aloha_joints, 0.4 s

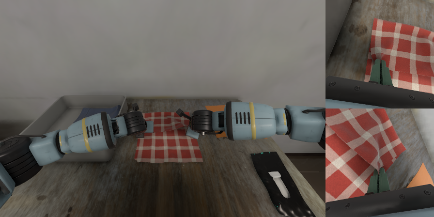R joints 120 29 -112 95 -132 58 -163, 640 -140 789, 59 0 -81, 75 -37 55, 2. L joints 98 25 -83 93 37 -75 72, 629 95 785, 58 0 -82, 0 -100 1, 2. Torso joints 360. Base. Head 0 40. Camera 215 0 1270, 76 0 -64, 0 -100 0
[1.716, 0.444, -1.457, 1.630, 0.642, -1.312, 1.261, 0.02, 2.092, 0.502, -1.962, 1.654, -2.304, 1.019, -2.850, 0.02, 0.360, 0.000, 0.000, 0.000, 0.000, 0.701]

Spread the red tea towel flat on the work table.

[1.716, 0.434, -1.456, 1.619, 0.642, -1.313, 1.261, 0.00, 2.091, 0.506, -1.962, 1.652, -2.302, 1.014, -2.855, 0.00, 0.360, 0.000, 0.000, 0.000, 0.002, 0.701]
